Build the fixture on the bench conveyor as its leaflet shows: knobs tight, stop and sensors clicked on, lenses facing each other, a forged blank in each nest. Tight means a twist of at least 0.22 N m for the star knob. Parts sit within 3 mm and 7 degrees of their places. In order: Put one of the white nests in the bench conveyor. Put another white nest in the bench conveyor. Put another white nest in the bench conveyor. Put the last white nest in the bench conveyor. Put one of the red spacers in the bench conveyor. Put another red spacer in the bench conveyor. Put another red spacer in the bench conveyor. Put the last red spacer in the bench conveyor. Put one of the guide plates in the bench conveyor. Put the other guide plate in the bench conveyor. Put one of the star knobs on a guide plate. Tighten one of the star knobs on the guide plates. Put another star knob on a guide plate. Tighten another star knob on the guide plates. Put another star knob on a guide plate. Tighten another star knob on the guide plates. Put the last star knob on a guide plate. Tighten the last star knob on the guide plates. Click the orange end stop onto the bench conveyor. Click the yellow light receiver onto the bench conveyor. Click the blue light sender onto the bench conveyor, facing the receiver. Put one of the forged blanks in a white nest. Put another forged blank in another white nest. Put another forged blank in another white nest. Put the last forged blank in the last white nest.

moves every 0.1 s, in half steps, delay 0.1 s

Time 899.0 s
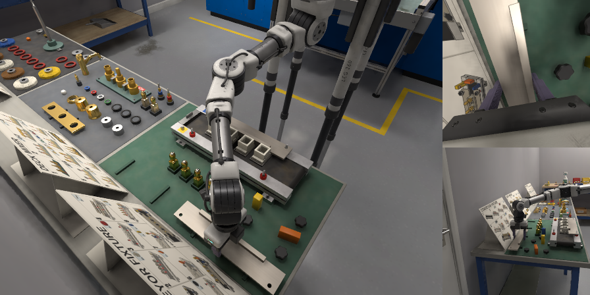C547 R505673324500600500563500578059e507600413

R501426502e492462503
R501432504e492466506
R503434523e477462523
R504438548
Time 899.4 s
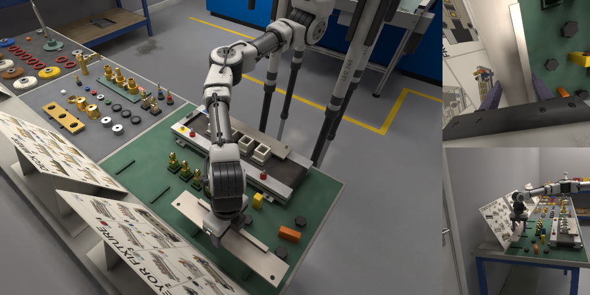C547 R505658324500600500563500578059e505592414

R502444566
R503454576
R501474584
R501488590e458488580
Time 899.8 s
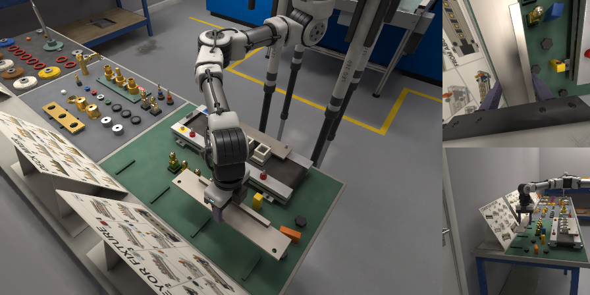C547 R506648336500600500563500578059e496586427

R502496592e462492582
R505496592e467492583
R506496591e473490581
R506500591e478496580
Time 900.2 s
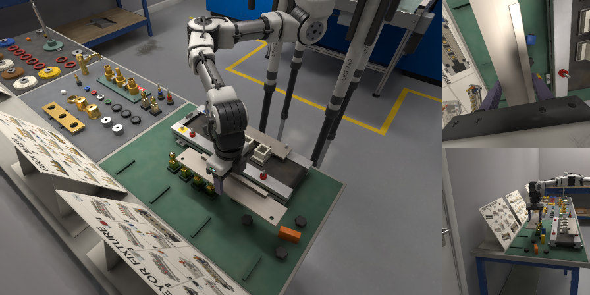C547 R507646358500600499563501578059e487584449

R505498589e480496583
R505500592e484498585
R502500594e489498588
R502502594e493502590
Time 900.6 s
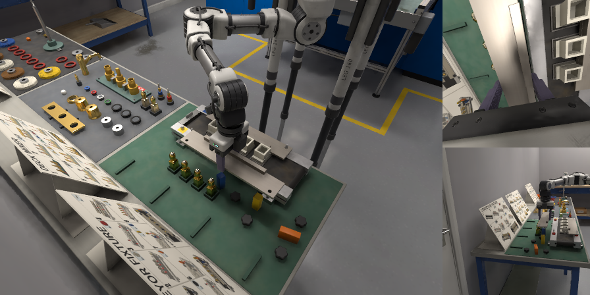C547 R508646375500600500563501578059e484583462

R503506593e498500590
R504514585e501502584
R504524562e503510560
R501526534e503514530
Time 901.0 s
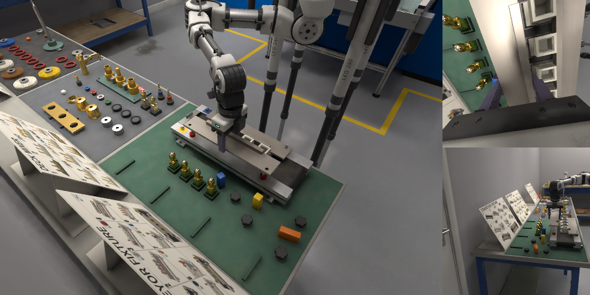C547 R508649394500600500562500578059e483583481

R500524513e501508512
R501516502
hold
R500496500
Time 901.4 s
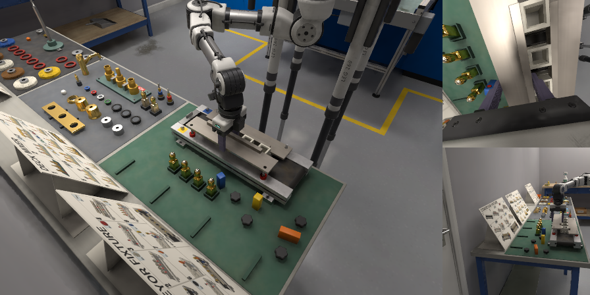C547 R509654399500600500563500578059e484586485

hold
hold
R500500500
hold
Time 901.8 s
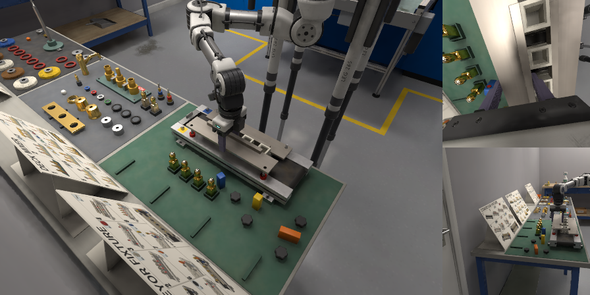C547 R509654399500600500563500578059e484586485

R498504501
R498506501
R501508502
R501506502
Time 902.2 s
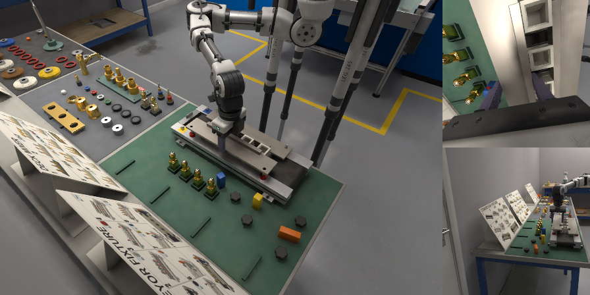C547 R508656399500600500563500578059e484587485

R501504502
R500502500
hold
hold
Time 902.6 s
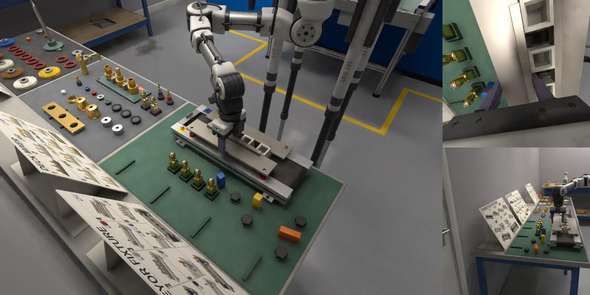C547 R508658399500600500563500578059e484588485

hold
R500498500
R500502500
R500504500
R500506500
R500508500
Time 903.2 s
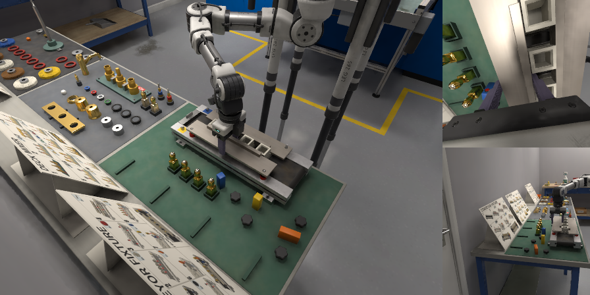C547 R508659399500600500563500578059e484588485

R501508502
R501504502
R500500500
R500498500
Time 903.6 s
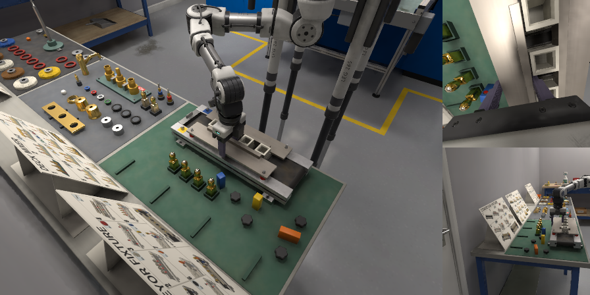C547 R508661399500600500563500578059e484590485

hold
hold
R500500500
R500502500
R500504500
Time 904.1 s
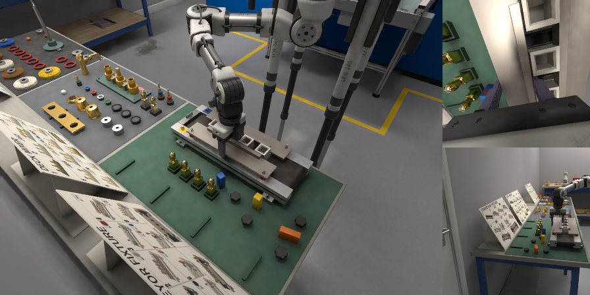C547 R508661399500600500563500578059e484590485

R500502500
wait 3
R500502500500500500514
R500502500500500500511
hold
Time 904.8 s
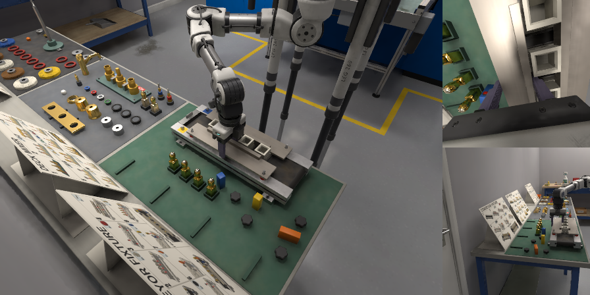C547 R508662399500600500563500578059e484590485

hold
hold
hold
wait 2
R500480500
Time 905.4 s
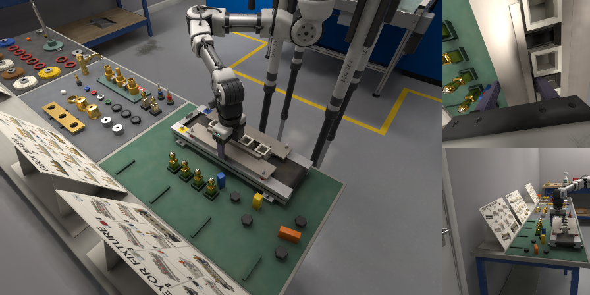C547 R508662399500600500563500578070e484590485

R498460501500498500500
R499448498500492500500
R501450494500484500500e501468494
R502464486500474500500e499474486
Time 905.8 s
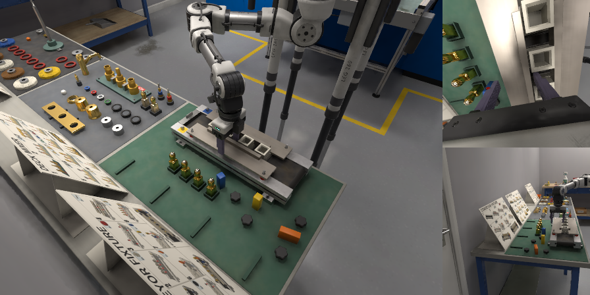C547 R508655399500600500561500580070e484587485

R503480480500468500500
R504488482502464499500
R502488483500462500503
R502490483500462500500
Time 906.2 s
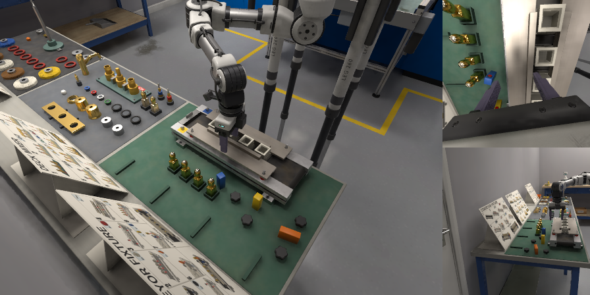C547 R509649395500600500542500591070e483584482

R504494482500462500500
R502498483500462500495
R503500485500462500494e499496486
R502500486500462500500e501492484
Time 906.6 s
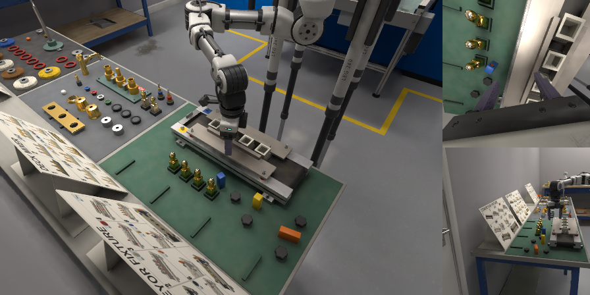C547 R509648392500600500514500599073e483584478

R502498486500464500500
R503498485500464500500
R501498484500462500500
R501500484500462500500
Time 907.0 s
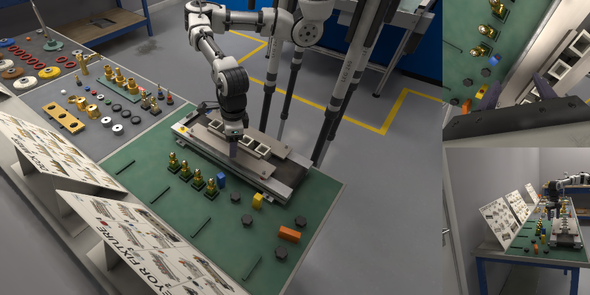C547 R510648388500600500486500599067e483584475

R502500486500462500497
R503500485500462500500
R501500484500464500500e501494484
R501500484500464500500
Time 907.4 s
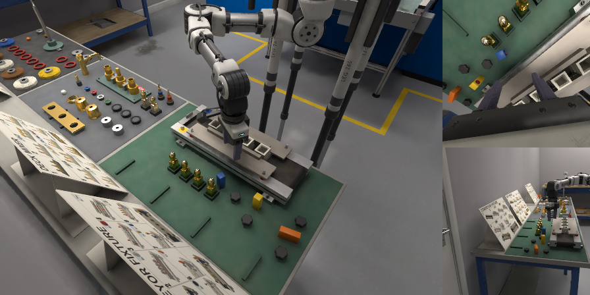C547 R510648385500600500459500591064e483585471

R503500485500462500500
R503500485500462500500
R502498486500462500497
R503500488500462500500
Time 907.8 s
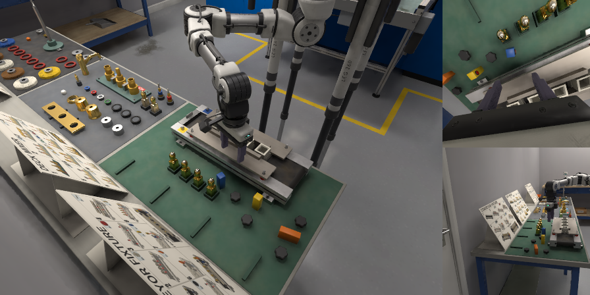C547 R511648382500600501435500576064e483585468

R503500488500464500506e500500487
R502500486500464500500e502496486
R501500484500462500500e502494486
R503504485500462500500
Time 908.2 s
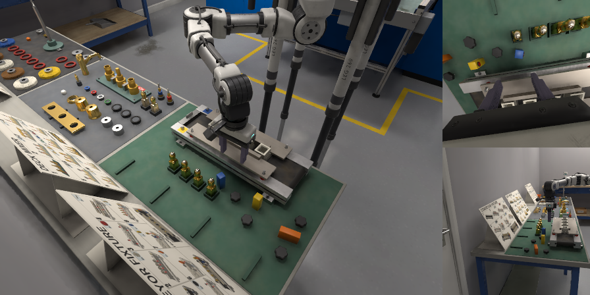C547 R511647379500600500417500555060e484584465

R502500483498462501497
R502506486500464500500
R502504486500464500500
R502506486500462500500
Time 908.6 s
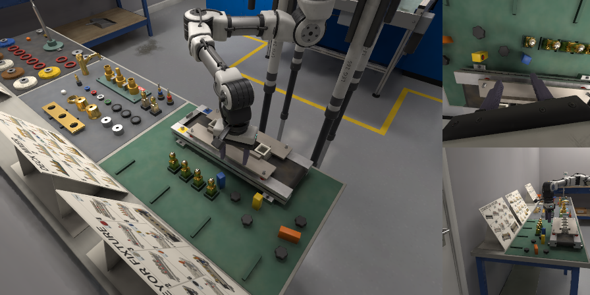C547 R512648376500600500405500530057e484585462

R501504484500462500500e502500486
R501504484500462500500e502498486
R502506486500462500497e502502486
R502508486500464500507e503504488
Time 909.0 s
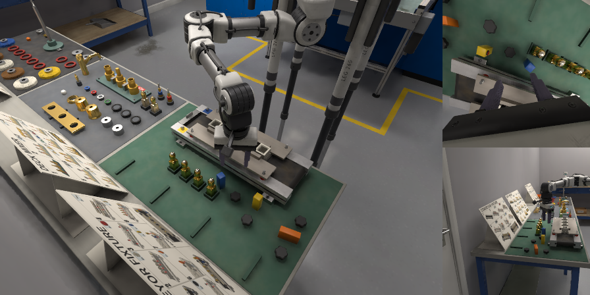C547 R512649373500600500400500502057e484586458

R502506486500464500500e502502489
R503504488500462500500
R503502485500462500504
R502508486500462500500
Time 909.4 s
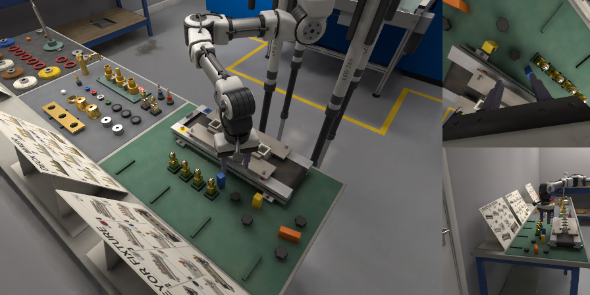C547 R513650370500600500403500474054e485587455

R501506484500462500500
R502506486500462500500
R502504486498464501500
R501504484498464501500e502498489
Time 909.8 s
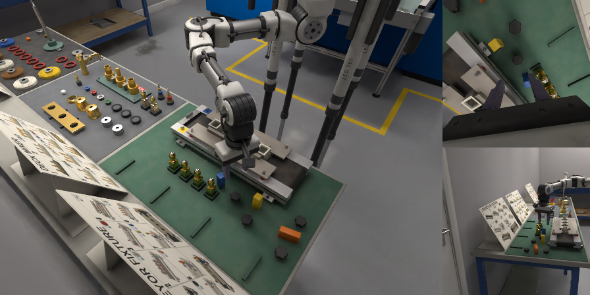C547 R513652367500600501415500448051e486588452

R501504484500462500497e503496485
R502506486500462500507e503500488
R502508486500464500500e503504488
R502522489500464500500e505512486
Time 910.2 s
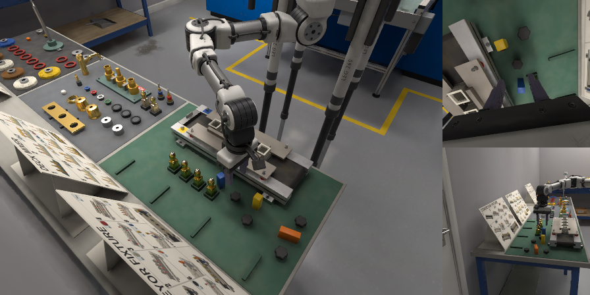C547 R513653363500600500432500426048e486588449

R503538490500464500500
R502550493500476500500
R500552497
R499544498
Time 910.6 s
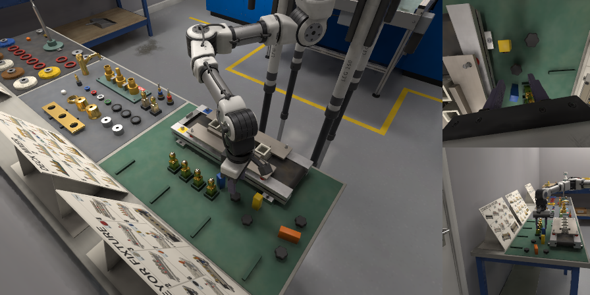C547 R514660361500600500452500412048e487592447

R500532500e502512499
R500516500
hold
hold
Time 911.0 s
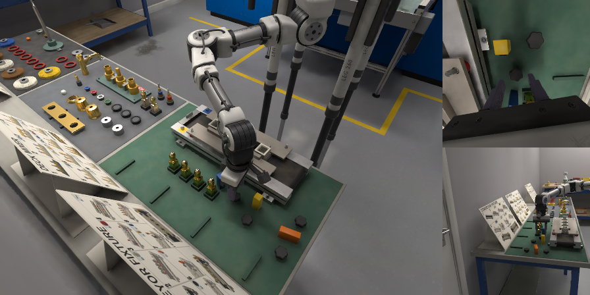C547 R514667361500600500452500412048e487595447

hold
R500512500500498500500
R500526500500496500500
R501532502
R500532500500498500500
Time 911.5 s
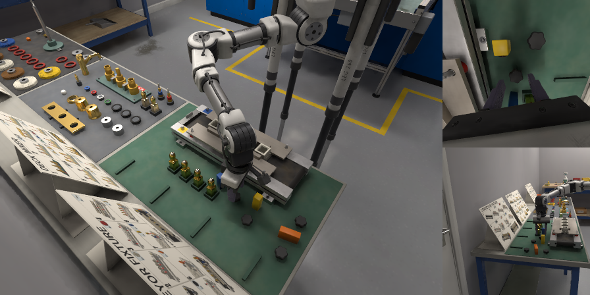C547 R514670361500600500453500412048e488597446

R500532500
R502530499
R502518499
hold
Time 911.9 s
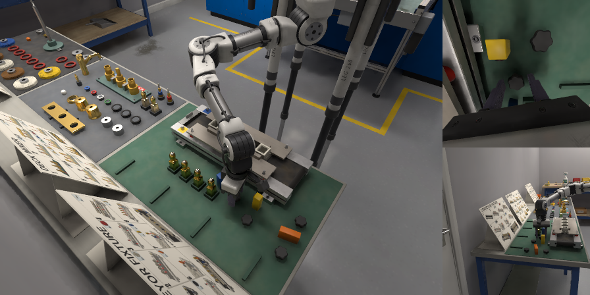C547 R514676361500600500454500411048e488601446

hold
R500500500500500500460
R500500500500500500460
R500500500500500500460
hold
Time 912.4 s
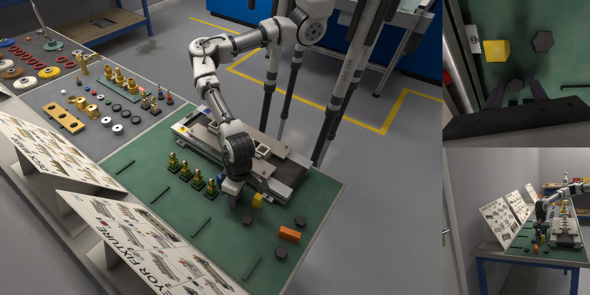C547 R514677361500600500454500411040e488601446

R500500500500500500467
hold
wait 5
R500480500e497484502
R501458502e495472504
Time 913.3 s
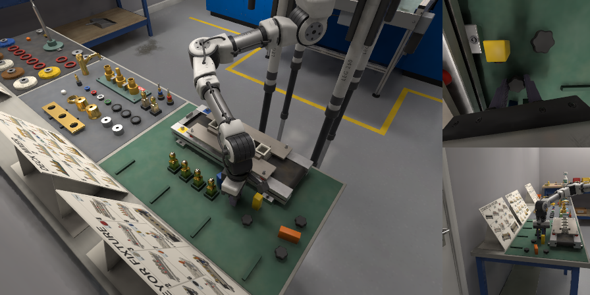C547 R514676361500600500454500411032e488600446

R500436500e495464504
R501424502500498500500e495462506
R506428505500486500500e495462506
R514440509500472500500e496468508
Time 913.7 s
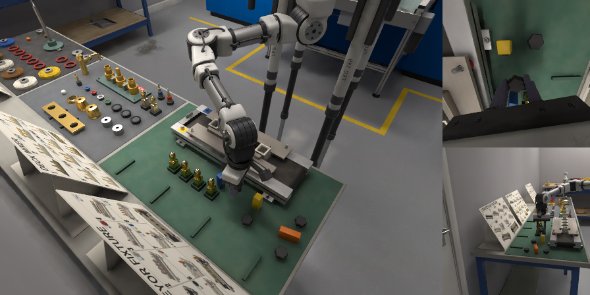C547 R514663361500600500455500411032e487594447

R518448511500466500500e496472505
R517454509500464500500e500474503
R520472510502462499500e500484503
R520484510502462499500
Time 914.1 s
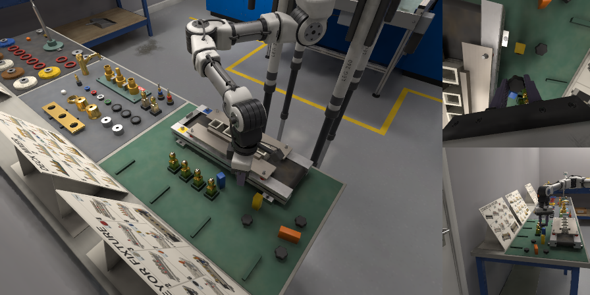C547 R518652364499600499479499402032e487588448

R521496511500462500500
R520494510500462500500
R520496510500464500500
R520496510500464500500
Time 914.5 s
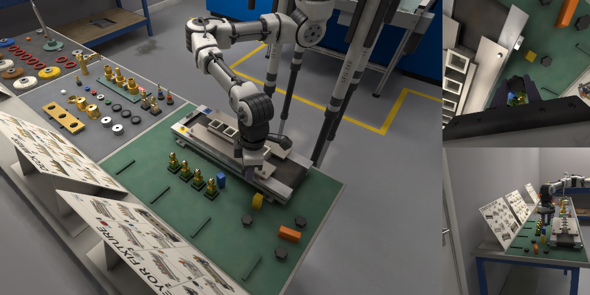C547 R523651366500600500511500401032e487587449

R520496510500462500500
R520494510502462499500e500490500
R520494510502464499500
R520494510500464500500
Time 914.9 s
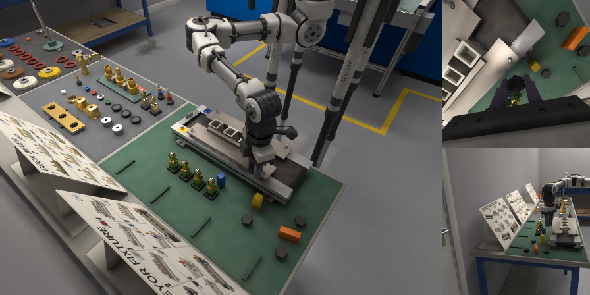C547 R527650368500600500535500406032e487586449

R521494511500462500500
R518494511500462500500
R518494511500464500500
R520496510500464500500e500492500
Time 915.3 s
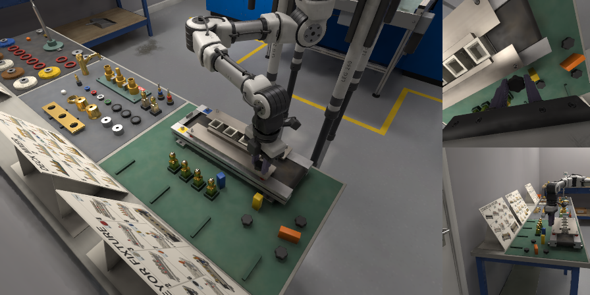C547 R531648371500600500562500422032e487586449

R520502510500464500500
R520508510500464500500
R513516507500476500500
R505518504500490500500
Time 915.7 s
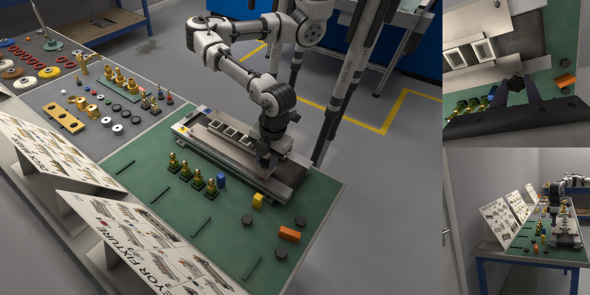C547 R535649372500600500578500438032e487586448

hold
hold
R500500500
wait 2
R500502500
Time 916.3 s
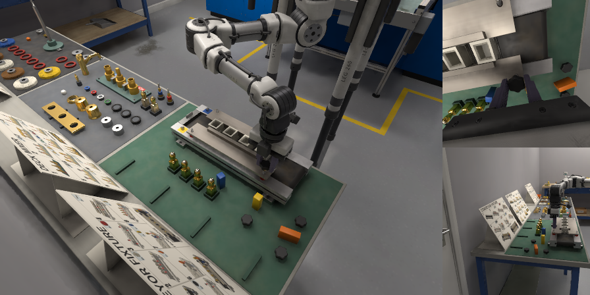C547 R535651373500600500579500439032e487587448

R500504497
R500506497
R500508500
R500508500
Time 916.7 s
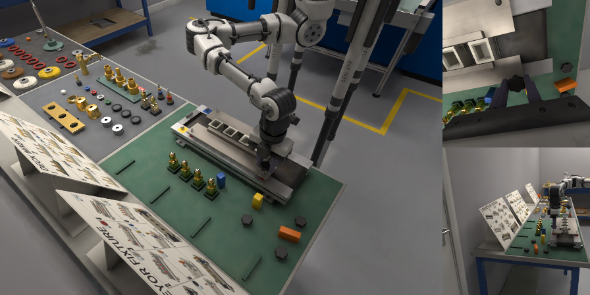C547 R535652372500600500579500439032e487588448

R499508498
R499508498
R500508500
R500506500
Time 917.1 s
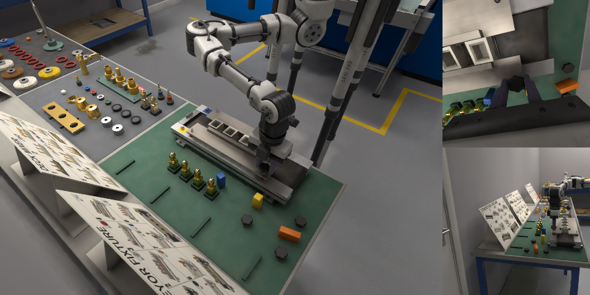C547 R535654372500600500579500439032e487589448

R500508500
hold
hold
hold
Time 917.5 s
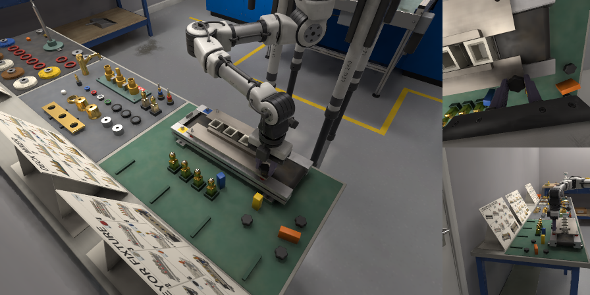C547 R535655372500600500579500439032e487589448

R502502499
R502506499
R502508499
R500508497
R500506497
